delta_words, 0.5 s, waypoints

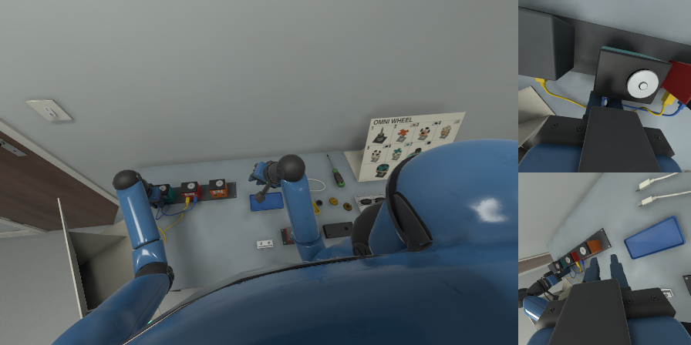R -13 587 359, -43 83 35, 84 52 -18, 23. L -432 740 325, -2 100 7, 99 2 11, 14. Base. Head -22 56. Camera 1580, 0 83 55, 100 0 0

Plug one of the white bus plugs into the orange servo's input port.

R right 2 down 5 away 3 tipaway 1 ccw 4 tipright 3 L right 1 up 8 tipaway 1 open 15 B500500500
